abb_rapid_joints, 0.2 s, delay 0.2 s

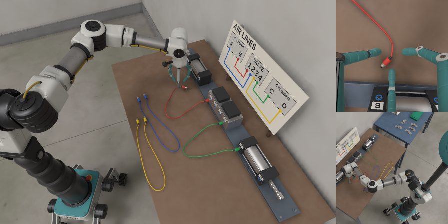R joints 94 7 105 81 85 75 93, 526 -622 48, 0 0 -100, 100 1 0, 49, tips 0 -31 200, 27 16 199, -27 16 200. Torso joints 392. Base. Camera -313 -689 968, 56 10 -82, 11 -99 -4
MoveAbsJ [93.6,6.8,104.8,80.9,85.2,75.2,92.7], vmax, fine, tool0;
g_MoveTo 49.0;
Set_thumb [0.0,-30.8,199.5];
Set_index [26.7,15.8,199.4];
Set_middle [-26.5,15.9,199.8];
Set_torso [392.4];
Set_base [0.0,0.0,0.0];

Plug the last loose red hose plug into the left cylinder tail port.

MoveAbsJ [90.7,9.2,106.4,76.4,86.6,73.8,94.9], vmax, fine, tool0;
g_MoveTo 35.3;
Set_thumb [0.0,-23.0,199.5];
Set_index [20.9,12.3,199.4];
Set_middle [-19.0,11.4,199.8];
Set_base [0.1,-0.1,0.0];
